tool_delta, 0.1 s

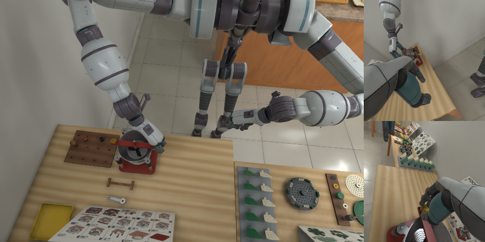R -93 926 406, 1 100 2, 71 1 -71, 13, tips 15 42 152, 34 72 153, 8 78 153. L 285 887 479, -2 100 2, 99 2 -11, 23, tips 21 -28 153, 22 -88 154, 9 -54 93. Base. Camera 1113, 3 87 50, 100 -3 0

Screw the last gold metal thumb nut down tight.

R498503501499500516487t513525491i497491497m500490496 L499500501500500500501t500500500i500500500m500500500 B500500500
